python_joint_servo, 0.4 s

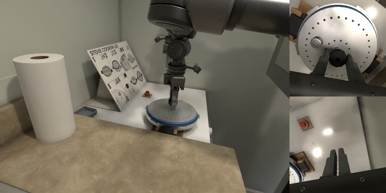R joints 120 -23 136 92 55 26 -156, 579 -257 161, 0 0 -100, 0 -100 0, 6. L joints 97 7 -102 102 -78 6 27, 469 49 95, -1 0 -100, -38 92 0, 37. Torso joints 748. Base. Camera 360 645 391, 33 -84 -43, -92 -38 4
right.servo_j([2.095, -0.401, 2.381, 1.606, 0.966, 0.460, -2.719])
right.gripper.move(0.006)
left.servo_j([1.702, 0.127, -1.780, 1.780, -1.356, 0.098, 0.469])
left.gripper.move(0.037)
torso.move(0.748)
base.move(0.000, 0.000, 0.000)

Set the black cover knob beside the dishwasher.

right.gripper.move(0.008)
left.servo_j([1.698, 0.122, -1.772, 1.772, -1.371, 0.100, 0.556])
left.gripper.move(0.031)
